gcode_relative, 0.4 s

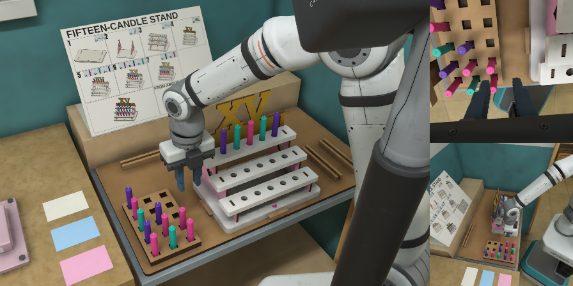R 355 334 965, 1 0 -100, 40 -92 1, 29. Base. Camera -337 339 1609, 79 -7 -61, -8 -100 1

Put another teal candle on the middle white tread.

G91 G1 X-54.5 Y36.6 Z-49.3
